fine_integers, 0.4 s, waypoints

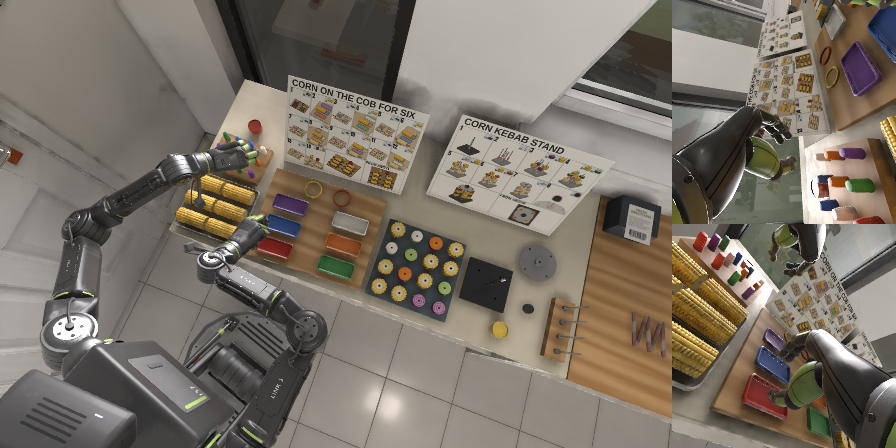R 475 132 96, 26 -15 -95, 94 25 22, 53, tips 15 13 125, 23 81 125, 6 81 125, -10 40 66, -22 39 60. L 641 300 158, 63 22 -74, -55 80 -23, 26, tips 15 -26 124, 24 -67 125, 6 -68 125, -10 -40 66, -22 -39 60. Base. Camera 408 -212 1159, 21 16 -96, 60 -80 0
47539,13155,9629,17535,22338,599,5326,1477,1253,12468,2343,8105,12501,645,8051,12506,-976,4021,6606,-2156,3904,5954,64106,30020,15801,-8172,22667,-92,2627,1517,-2617,12423,2393,-6730,12532,642,-6757,12523,-982,-4020,6608,-2162,-3897,5977,0,0,0

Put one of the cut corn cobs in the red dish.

47602,12874,9637,17495,22403,623,5290,1517,1324,12409,2341,8094,12499,642,8045,12527,-1014,4093,6612,-2041,3912,5970,64174,29734,15843,-8176,22669,-98,2633,1532,-2604,12425,2417,-6733,12562,640,-6776,12530,-984,-4021,6612,-2143,-3901,5987,-1517,3268,67
